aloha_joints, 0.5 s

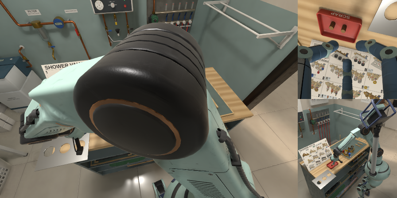R joints -57 25 103 -42 50 20, 362 374 152, 41 -15 -90, 41 91 4, 35, tips 0 -26 147, 22 13 146, -22 13 146. Torso joints 285. Base. Head -17 52. Camera 44 188 669, 59 -18 -78, -30 -96 0
[-0.997, 0.438, 1.790, -0.736, 0.880, 0.344, 0.25, 0.000, -0.026, 0.147, 0.022, 0.013, 0.146, -0.022, 0.013, 0.146, 0.285, 0.000, 0.000, 0.000, -0.299, 0.901]

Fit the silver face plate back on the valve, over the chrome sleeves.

[-1.204, 0.605, 1.649, -0.973, 0.979, -0.066, 0.25, 0.000, -0.026, 0.147, 0.022, 0.013, 0.146, -0.022, 0.013, 0.147, 0.285, 0.000, 0.000, 0.000, -0.299, 0.901]
